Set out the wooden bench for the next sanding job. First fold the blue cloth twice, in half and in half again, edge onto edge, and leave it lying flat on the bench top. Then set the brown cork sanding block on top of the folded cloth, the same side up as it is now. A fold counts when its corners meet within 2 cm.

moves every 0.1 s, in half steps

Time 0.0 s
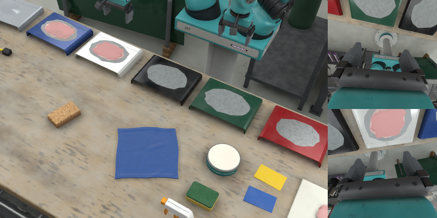C549 R463763603500600501412500548094 L572743550500600500412500548094

R500500500500500500494 L500500500500500500494
R502500480496488505500 L491504489498508501500
R505500447491468512485 L479512473495518503485
R507504409486446523500 L461522453490530504500
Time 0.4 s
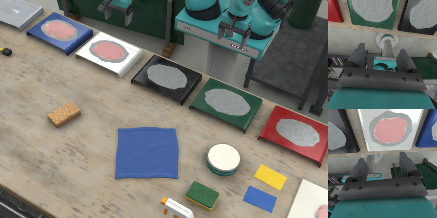C549 R463763595494600496406495533078 L569744546498600497417500556078

R511506373480424532489 L445530435487542506489
R514508359477416535500 L440536427487548506500
R515510358476416534491 L440538427487548506491
R514512364477422531500 L441540431487546506500
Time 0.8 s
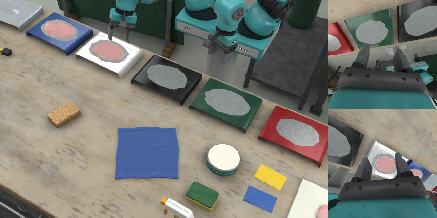C549 R466765565480594472407473476060 L556752531492599490441504581060

R515516368477426531493 L443544432487542506493
R516520375479430530500 L444544433487540506500
R516522382481436526494 L446544437487538506494
R517526383483440525500 L448548438490534506500
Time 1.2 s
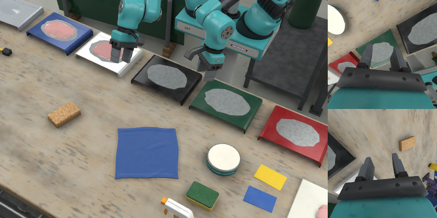C549 R469769539482584449437450440047 L544762517484598485467509594047

R517528391482444523495 L449550440492530505495
R515530399484452519500 L451550444490528504500
R513532404487456517497 L453550444490526504497
R515534411489462516500 L457552447493520504500
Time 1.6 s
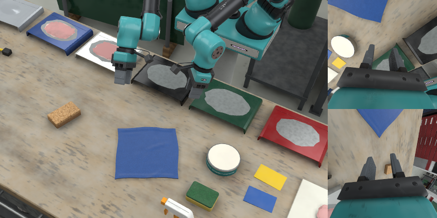C549 R472776517491576436469437429039 L534773505479596483486514598039

R513538414490468514500 L457554449495518503500
R511540420492474510500 L458554451495514503500
R511540427493480507497 L459556453497510502497
R510540433494486506500 L463556455497508502500
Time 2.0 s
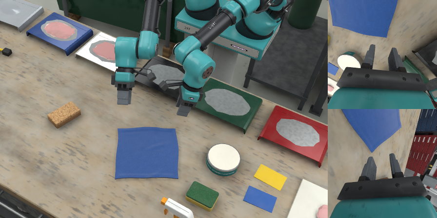C549 R475785500498572431487431429036 L524785495475595483496517599036

R508542436498492504500 L464556457
R509550443 L466560457
R508560448 L467564462
R505558459 L474558469
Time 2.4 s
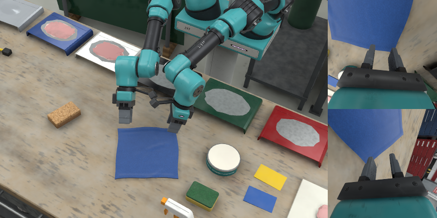C549 R476797488499572431489431428036 L517798486475595483497517598036

R502546473 L481544477
R502526485 L490526487
R501512494
L499500498
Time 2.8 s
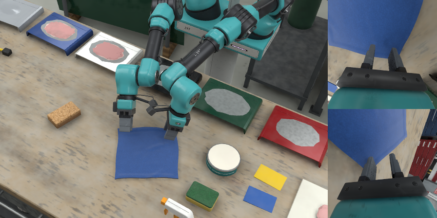C549 R476801485499572431489431429036 L515803484475595482497518598036

hold
hold
R499508506 L499506506500502500500
R497520514504498500500 L498518515
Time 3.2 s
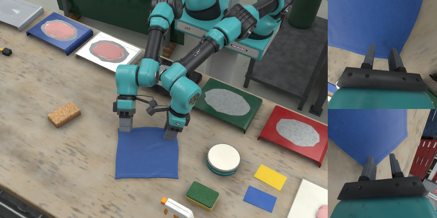C549 R476803486499572431489431428036 L515804485474595482498518598036

R497526514507498500500 L498522515
R499524506 L500520507
R500518500 L500516500
R498510501 L500510500
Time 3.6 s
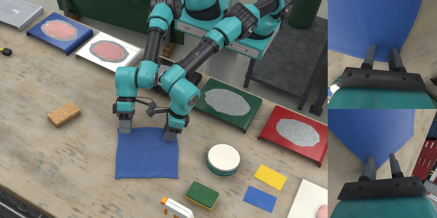C549 R476806487499574433490433427035 L515808486475595482498518598036

L500506500
R500508500
R500508507503500498500 L499506506
R499508517509500499500 L498506515500502500500
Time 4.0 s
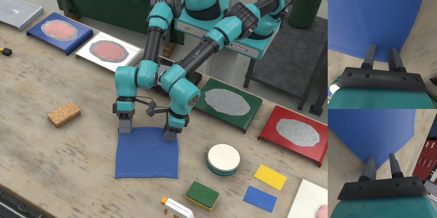C549 R476806489499575434490434426035 L515808487474595483498518598036

R498508532515500498500 L496506528500506500500
R497510544521500496500 L497504537500508500500
R495510553526500496500 L497506544502508499500
R498510553526500496500 L495506545502508499500
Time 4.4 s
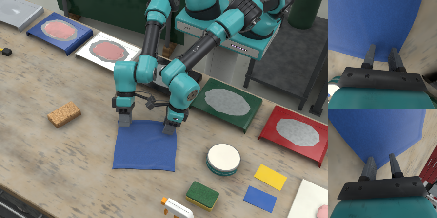C549 R475807498501584446489446416035 L514808495474595484503517598036

R498508553526500496500 L494504546500508500500
R496508554526500496500 L495504548500508500500
R496508554526500496500 L496506547500508500500
R496508554526500496500 L496506547500508500500
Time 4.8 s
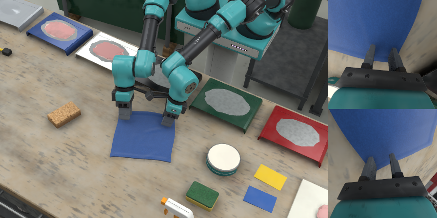C549 R475808509503592462487463408036 L513808505473595486509517598035

R496508554526500496500 L494504546500508500500
R496508554526500496500 L495504548500508500500
R499506548522500498500 L495506541500506500500
R499504536518500498500 L497504533500504500500
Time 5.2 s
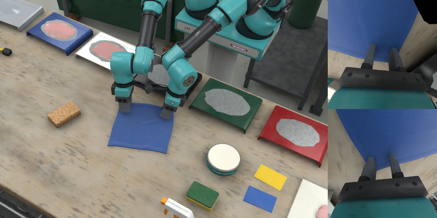C549 R474809520506597478486479403036 L512808513472595487514518597036

R499504522511500498500 L498504520
L498506508502502499500
hold
R500502500
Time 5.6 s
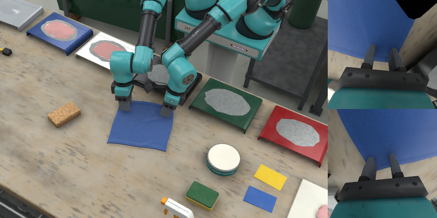C549 R474809522506598481486482403036 L512808515473595488515517597036

hold
R500496500 L501498502
R501486502 L502490503
R502480511502500496500 L505484511503500501500
R505480523506500487500 L507484522506500501500
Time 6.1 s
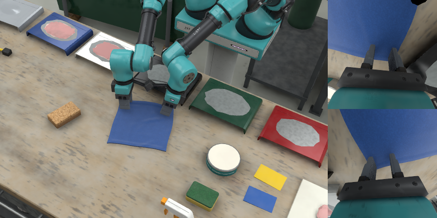C549 R475807523507598482486483402036 L513806516473595488515516598036

R508486532511500479500 L511490529510502501500
R509492537512500474500 L511496533515502498500
R508498528510500478500 L509498525513500499500
L503498512
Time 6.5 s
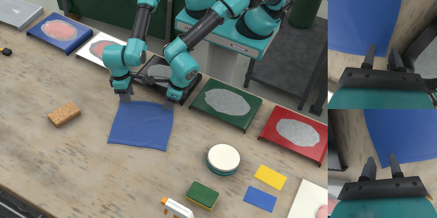C549 R476805530523597489484492402036 L515805523473596497516508598036

L504500502
R500500500
hold
R496506498500498500500 L492508498
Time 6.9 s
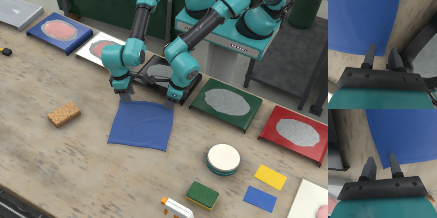C549 R476805530524596489484493402036 L515805523473596497516507599036

R492518491500496500500 L482518497
R492526491 L482522497501498497500
R500522496 L490520499
R502516499 L496516500
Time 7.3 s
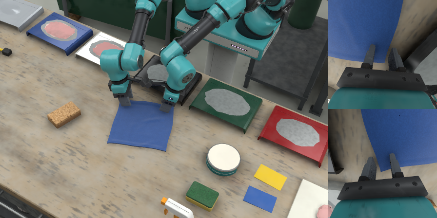C549 R476810529524596490485493401036 L512809523474597497515507599036

R502512499 L497510499
R502508499 L499508498
hold
hold
R502508499499500498490 L499508498498500501490
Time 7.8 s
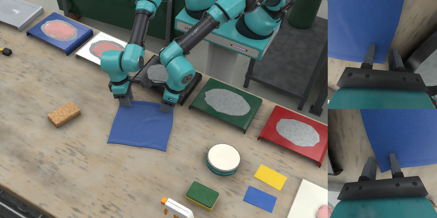C549 R476810529524597490485493401036 L512809522474597498515506599036

R500506496 L498508497
R499506491499500498484 L497506492499500503480
R500506488 L498506489
R499506491500500500491 L500506493500500500491
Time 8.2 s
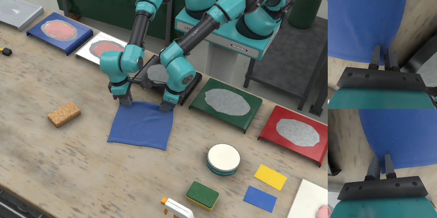C549 R475810527525596489485493401016 L511809521473596497515507599016

R500506493 L499508491
R500508493 L497508492
R501508490 L499508491
R499506491 L500506493
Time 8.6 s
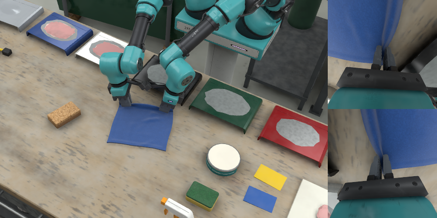C549 R475810526524596489485493401009 L511809519474596497515507599009

L500506496
R501508497
R502508499
hold
hold
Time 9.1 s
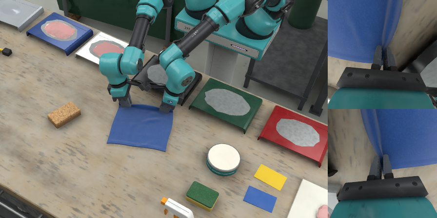C549 R475810525524596489485493401009 L511809519474596497515507599009

R501492502 L501492502
R503478505502498499500 L500478504
R503462512 L503462512503500501500
R502454522 L505454523
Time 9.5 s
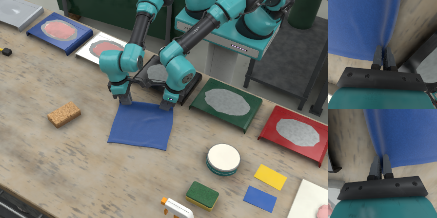C549 R475806526525596490486494401009 L511805520474596498515506599009

R503456543 L508458542
R506470560 L508470559
R506480560 L509480560
R507488550 L507490550
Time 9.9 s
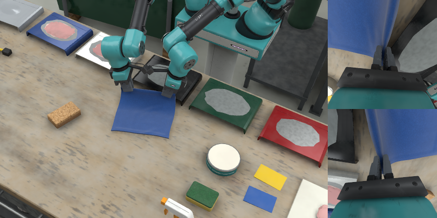C549 R477799537525596490486493401009 L513798531473596498515506599009

R504494528 L504496528
R499498510
hold
hold
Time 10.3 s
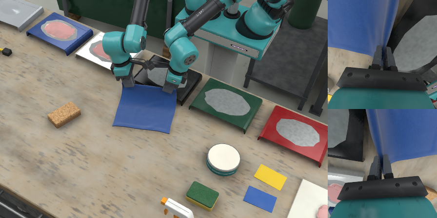C549 R477798541525596490486494401009 L514797535473596498515506599009

R500500500 L500500500
hold
R501492490497500499500 L499492491
R499480472496500500500 L500480474
R500474451489500502500 L498474452
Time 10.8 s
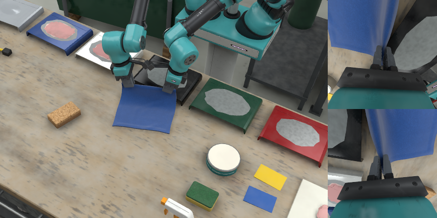C549 R477796538525596489486492401009 L514795532473596498515506599009

R498474428482500502500 L494472430502500499500
R495486416473500503500 L491484418504500500500
R493504413465500505500 L491504414504500500500
R490520416465502505500 L490522416504500500500
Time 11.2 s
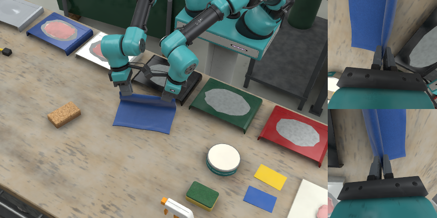C549 R476793521522593471487473405009 L512792515474597501515503599009

R490532431472502504500 L490532431504500500500
R491538444479500504500 L491538444504498500500
R493542455485500502500 L493542455
R496540467491500501500 L496538467500500500500
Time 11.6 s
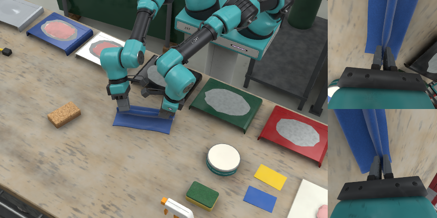C549 R474801508520588456487458410009 L510800503474597504514500599009

R497532480496500500500 L496530482
R497518492 L499520491
R499508498
hold
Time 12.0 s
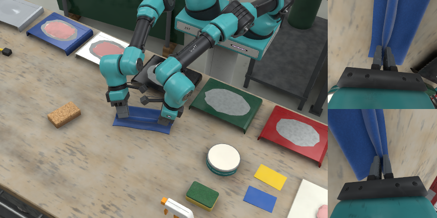C549 R474805506520587455487456411009 L510804500474597503514500599009

hold
hold
R500500500500500500515 L500500500500500500515
hold
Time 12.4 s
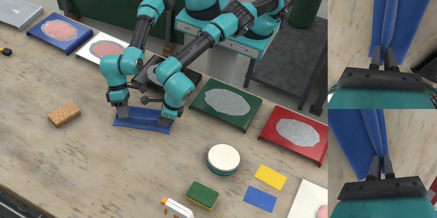C549 R474805506520587455487456411017 L510804500474597503514500599019

hold
hold
R500488500500500500503 L500492500
R500466500 L500478500
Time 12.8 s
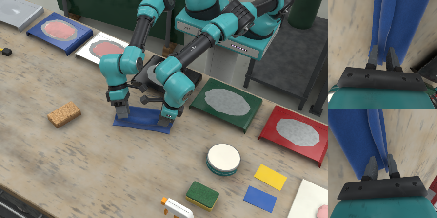C549 R474803506520587455487456411027 L510803500474597503514500599024

R500450500500500500504 L500462500500500500506
R500448500 L500450500
R500462500501508497500 L501448502
R498482501503518493500 L503452501
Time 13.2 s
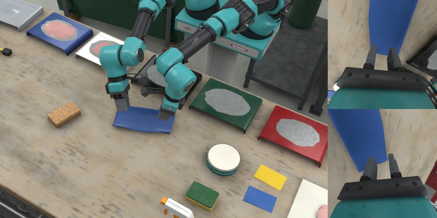C549 R474794506519587454483457411031 L510793500474597503514500599030

R498498501508530490504 L509460499500496500500
R497502499512544485500 L520462497501494497500
R498500501512556481500 L531462497501492497500
R495502503515564479500 L541466498502490496500
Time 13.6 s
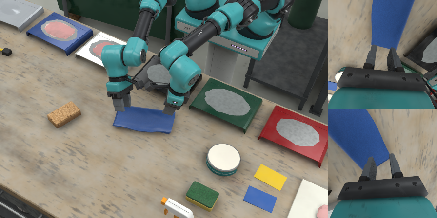C549 R473794506514589456448468421035 L515784500476597502509500600030

R495500503517570478503 L554462497501486494500
R495504503517574475500 L561468495502484492500
R494500506517576475500 L571468496502480492500
R493502504517574475500 L578472494502478492500
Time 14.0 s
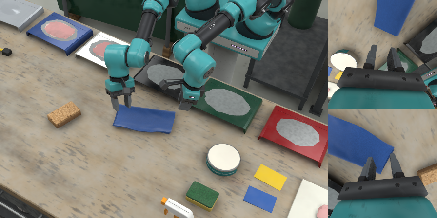C549 R472794507507592462409490459038 L529777498481598501496498600030

R495502503516572476500 L590472493502476492500
R493502504515566479500 L597476494503474489500
R494502506514556482503 L606480493503472489500
R494502506512546485500 L614482490503470489500
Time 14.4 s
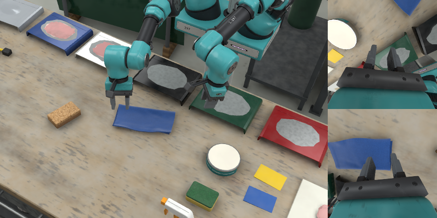C549 R470795508505595469400507505041 L551772496488599499475498597030

R496508505508532490500 L621484490503468486500
R495516503504516495500 L628488493505466485500
R493526504501506497500 L621492493503468486500
R495538503 L595496493503474489500
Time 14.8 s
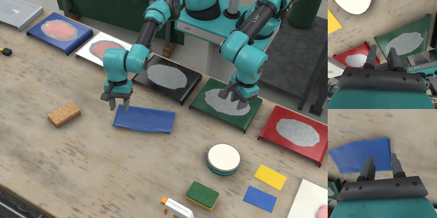C549 R469799509505596471402510517041 L578770494498600500453499588030

R495534503 L559498496500484493500
L525500499501494497500
R500500500500500500500
hold
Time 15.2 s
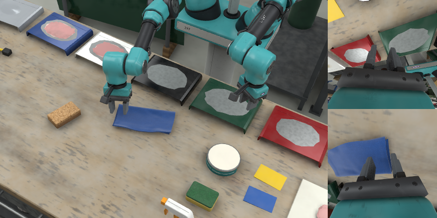C549 R469802509505596471402510516041 L583770494500600500448500586030

hold
R500508500
R499524498
R499532498
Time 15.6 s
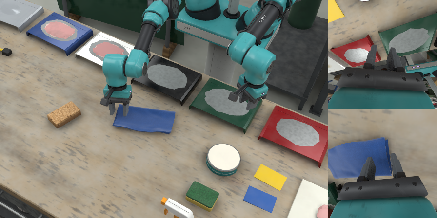C549 R469806509505596471402510516041 L583770494500600500448500586030

R501530497
R501522497
R499516498
R499508498500500500497
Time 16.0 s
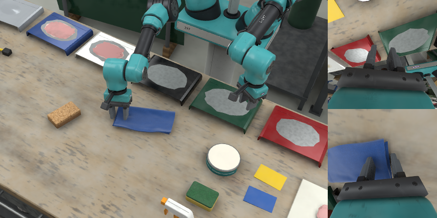C549 R469810509505596471402510516041 L583770494500600500448500586030

R501508497
hold
hold
hold
hold
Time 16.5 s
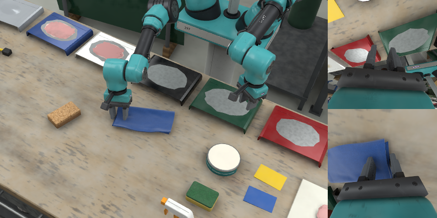C549 R469810508505596471402510517038 L583770494500600500448500586030

R502508499500500500490
R506508499
R511506498500500500490
R511506498500500500490
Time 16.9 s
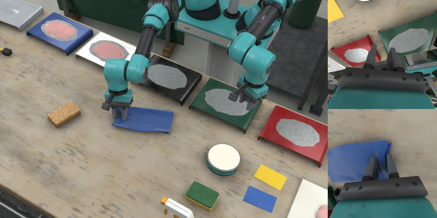C549 R470810508505596471402510517022 L583770494500600500448500586030

R510508496500500500490
R510508496500500500491
R511508498500500500494
R512508497500500500495
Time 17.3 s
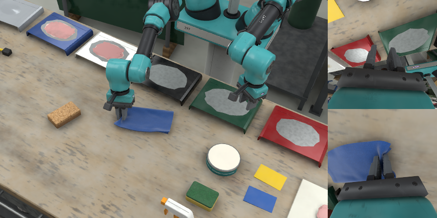C549 R472809508505596471402510517010 L583770494500600500448500586030

R511508498500500500495
hold
hold
hold
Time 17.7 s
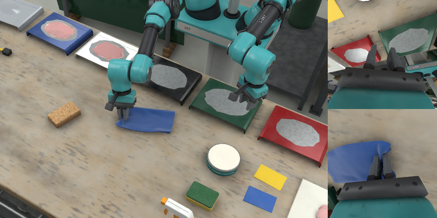C549 R473809508505596471402510517009 L583770494500600500448500586030

R506490499
R515476498
R527458497
R536444497
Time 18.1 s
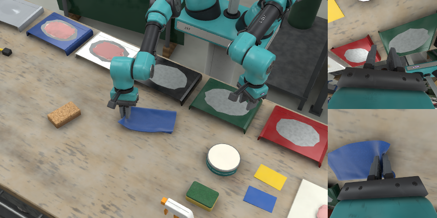C549 R476805507505596471402510517008 L583770494500600500448500586030

R549436495
R557442493502500503500
R564454493503500505500
R570472492501500506500
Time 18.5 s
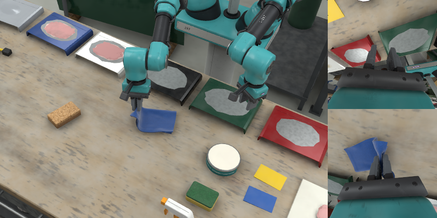C549 R488792506503596472402508517008 L583770494500600500448500586030

R575496491500500507500
R578520489501500509500
R567530491503500508500
R552534493500500504500
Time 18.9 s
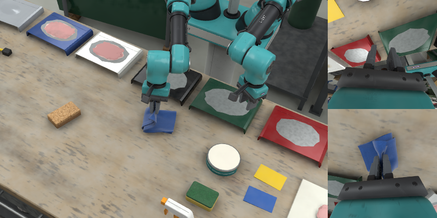C549 R504795503497596473401502517008 L583770494500600500448500586030

R539536495499500503500
R531536497
R520532497
R509524499
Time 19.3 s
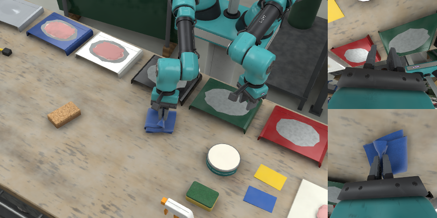C549 R510802503496596473401500517008 L583770494500600500448500586030

hold
R500504500
hold
hold
R500500500501500502516
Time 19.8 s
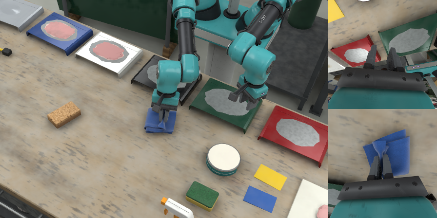C549 R511804503496596473401501517008 L583770494500600500448500586030

hold
R502500499500500500500
R500500500
R501488502500500500505
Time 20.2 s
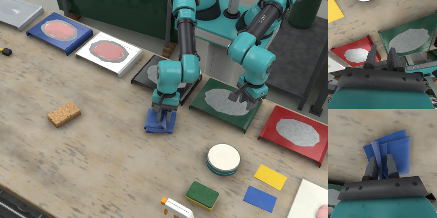C549 R511804503495596473401500517024 L583770494500600500448500586030

R501464506
R503444508500500500506
R501434509
R488448507499496503497
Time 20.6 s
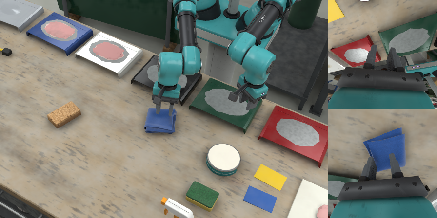C549 R511794504495596473401500517035 L583770494500600500448500586030

R465474505497488511500
R433496502498476523494
R402502502496464535500
R374500503494454546492
